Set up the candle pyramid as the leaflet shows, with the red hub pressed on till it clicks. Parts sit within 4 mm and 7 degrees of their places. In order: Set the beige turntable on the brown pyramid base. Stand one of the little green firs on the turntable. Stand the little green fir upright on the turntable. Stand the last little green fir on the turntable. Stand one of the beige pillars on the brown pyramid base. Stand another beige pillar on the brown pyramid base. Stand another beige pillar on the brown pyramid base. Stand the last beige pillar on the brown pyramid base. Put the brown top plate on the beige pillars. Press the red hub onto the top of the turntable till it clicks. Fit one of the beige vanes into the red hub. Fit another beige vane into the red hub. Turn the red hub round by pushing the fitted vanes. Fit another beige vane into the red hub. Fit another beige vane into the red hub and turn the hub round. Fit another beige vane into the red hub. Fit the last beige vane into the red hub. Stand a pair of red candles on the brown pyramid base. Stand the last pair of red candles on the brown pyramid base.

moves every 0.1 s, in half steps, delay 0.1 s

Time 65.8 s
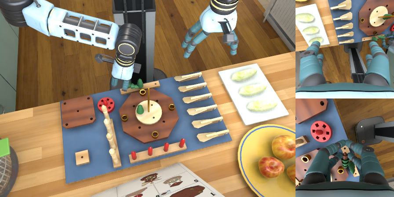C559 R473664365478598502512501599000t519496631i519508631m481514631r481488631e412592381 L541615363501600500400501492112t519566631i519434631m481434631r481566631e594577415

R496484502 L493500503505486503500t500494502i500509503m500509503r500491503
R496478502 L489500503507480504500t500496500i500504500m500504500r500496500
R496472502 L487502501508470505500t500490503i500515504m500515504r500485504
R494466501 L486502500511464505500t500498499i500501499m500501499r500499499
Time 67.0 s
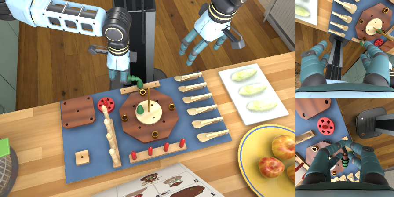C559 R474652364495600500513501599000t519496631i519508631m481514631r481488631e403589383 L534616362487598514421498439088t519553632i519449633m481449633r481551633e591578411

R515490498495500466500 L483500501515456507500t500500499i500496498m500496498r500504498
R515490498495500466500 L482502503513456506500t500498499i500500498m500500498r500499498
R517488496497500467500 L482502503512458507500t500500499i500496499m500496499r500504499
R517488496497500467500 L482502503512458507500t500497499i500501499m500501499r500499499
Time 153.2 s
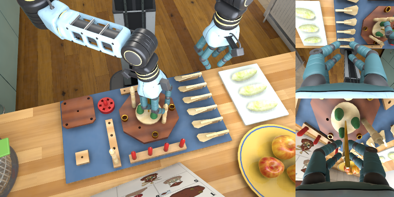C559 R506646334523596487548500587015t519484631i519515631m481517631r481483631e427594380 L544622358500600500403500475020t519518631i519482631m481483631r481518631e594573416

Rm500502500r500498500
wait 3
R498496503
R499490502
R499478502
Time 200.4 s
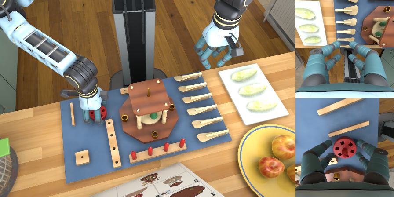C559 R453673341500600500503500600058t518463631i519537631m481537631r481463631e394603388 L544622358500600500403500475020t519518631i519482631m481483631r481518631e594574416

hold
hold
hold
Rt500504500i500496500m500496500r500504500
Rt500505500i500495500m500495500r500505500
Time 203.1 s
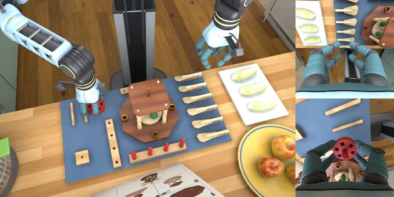C559 R454660341500600499504501600040t519473630i519529631m481529631r481472631e393599388 L544622358500600500403500475020t519518631i519482631m481483631r481518631e594574416

R522424499500508500500
R530424498500512500500
R534426498500514500500
R537428497500518500500
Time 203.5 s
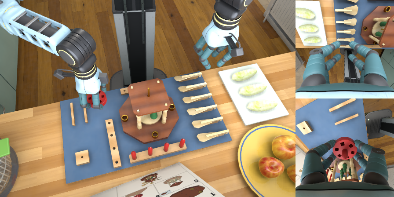C559 R458647341500600499509501600040t519473630i519529631m481529631r481472631e395594386 L544622358500600500403500475020t519518631i519482631m481483631r481518631e594574416

R540430497500520500500
R543432496500520500500
R545434495500518500500
R550442496500516500500
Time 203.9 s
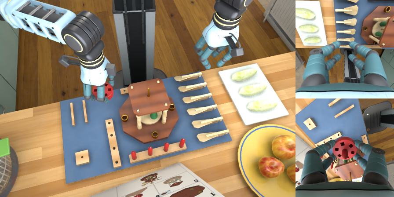C559 R465635340500600499521501598040t519473630i519529631m481529631r481472631e402589384 L544622358500600500403500475020t519518631i519482631m481483631r481518631e594574416

R552454497500514500500
R555466499500510500500
R558476501500506500500
R562484503
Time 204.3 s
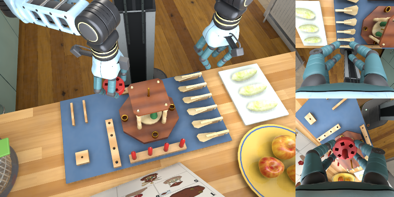C559 R475627339499600500528500596040t519473630i519528631m481529631r481472631e411585381 L544622358500600500403500475020t519518631i519482631m481483631r481518631e594574416

R564490503i501465485m501465485r501534485
R565494505
R563494504
R559494504
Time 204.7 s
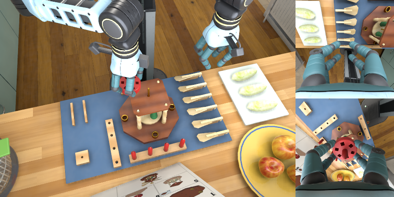C559 R487625339499600500529500596040t519473630i519528631m481529631r481472631e422583380 L544622358500600500403500475020t519518631i519482631m481483631r481518631e594574416

R550496503
R541500502
R529504502
R519506503
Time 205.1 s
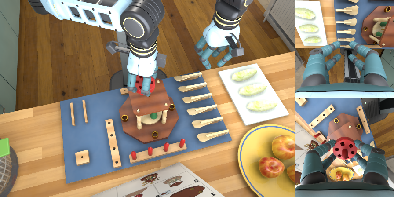C559 R496625339499600500529500596040t519473630i519528631m481529631r481472631e432582381 L544622358500600500403500475020t519518631i519482631m481483631r481518631e594574416

R510506504
R505506503
R501504503t499521493i501465485m501465485r501534485
R498504503i501465485m501465485r501534485
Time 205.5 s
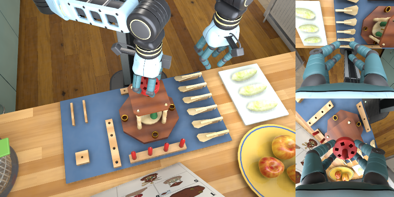C559 R498626339499600500529500596039t519473630i519528631m481529631r481472631e435582381 L544622358500600500403500475020t519518631i519482631m481483631r481518631e594574416

Ri501465485m501465485r501534485
Ri501465485m501465485r501534485
Ri501465485m501465485r501534485
Ri501465485m501465485r501534485
Ri501465485m501465485r501534485
Ri501465485m501465485r501534485
Ri502465485m502465485r502534485
Ri502465485m502465485r502534485
Ri502465485m502465485r502534485
Ri502465485m502465485r502534485
Ri502465485m502465485r502534485
Ri502465485m502465485r502534485
Ri502465485m502465485r502534485
Ri502465485m502465485r502534486
Ri502465485m502465485r502534486
Ri502465485m502465485r502534486
Ri502465485m502465485r502534486
R495498504i502465485m502465485r502534486
Ri502465485m502465485r502534486
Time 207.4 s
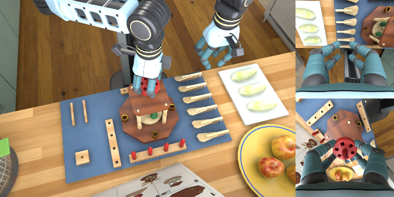C559 R498627339499600500529500596040t519473630i519528631m481529631r481472631e435583381 L544622358500600500403500475020t519518631i519482631m481483631r481518631e594574416

Ri502465485m502465485r502534486
Ri502465485m502465485r502534486
Ri502465485m502465485r502534486
Ri502465485m502465485r502534486
Rt499521494i502465485m502465485r502534486
R496500502i502465485m502465485r502534486
R496500502501500498500i502465485m502465485r502534486
R497502501i502465485m502465485r502534486
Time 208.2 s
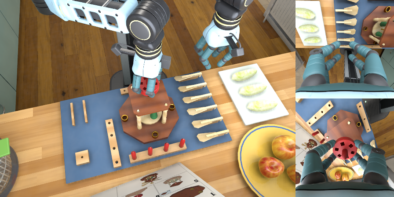C559 R498627339499600500529500596040t519473630i519528631m481529631r481472631e435583381 L544622358500600500403500475020t519518631i519482631m481483631r481518631e594574416

R499502502i502465485m502465485r502534486
R499504502499500497500i502465485m502465485r502534486
R498504503i502465485m502465485r502534486
R498504503i502465485m502465485r502534486
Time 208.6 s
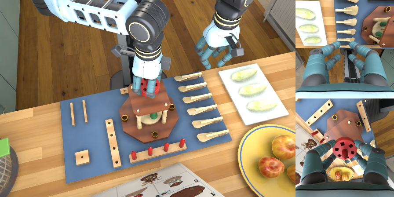C559 R498628339500600500529500596040t519473630i519528631m481529631r481472631e435583381 L544622358500600500403500475020t519518631i519482631m481483631r481518631e594574416

R498506503i502465485m502465485r502534486
R498508503i502465485m503465485r503534486
R496508502i503465485m503465485r503534486
R496506502i503465485m503465485r503534486
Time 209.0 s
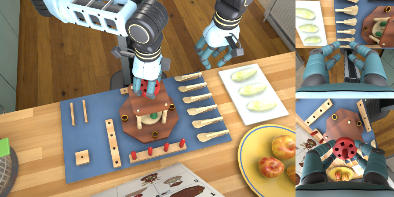C559 R498629339501600500529500596040t519473630i519528631m481529631r481472631e434584381 L544622358500600500403500475020t519518631i519482631m481483631r481518631e594574416

R496506502i503465485m503465485r503534486
Ri503465485m503465485r503534486
R497504501i503465485m503465485r503534486
R497504501i503465485m503465485r503534486
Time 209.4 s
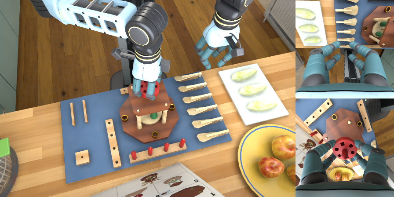C559 R498630339501600500529500596040t519473630i519528631m481529631r481472631e434584381 L544622358500600500403500475020t519518631i519482631m481483631r481518631e594574416

R498506503i503465485m503465485r503534486
R498506503i503465485m503465485r503534486
R498506503i503465485m503465485r503534486
R496506502i503465485m503465485r503534486
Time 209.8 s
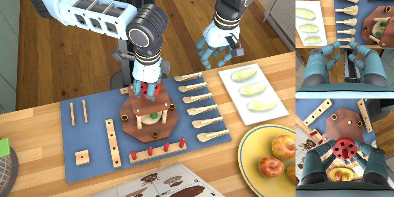C559 R498631339501600500529500596040t519473630i519528631m481529631r481472631e434585381 L544622358500600500403500475020t519518631i519482631m481483631r481518631e594574416

Ri503465485m503465485r503534486
R496506502i503465485m503465485r503534486
R498506503i503465485m503465485r503534486
R498508503i503465485m503465485r503534486
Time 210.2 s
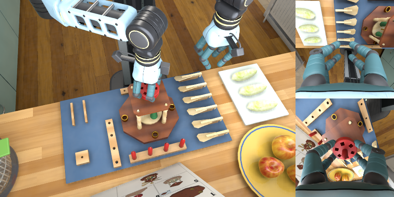C559 R498632339501600500529500596040t519473630i519528631m481529631r481472631e434585381 L544622358500600500403500475020t519518631i519482631m481483631r481518631e594574416

R496498502t498521494i503465485m503465485r503534486
Ri503465485m503465485r503534486
Ri503465485m503465485r503534486
Ri503465485m503465485r503534486
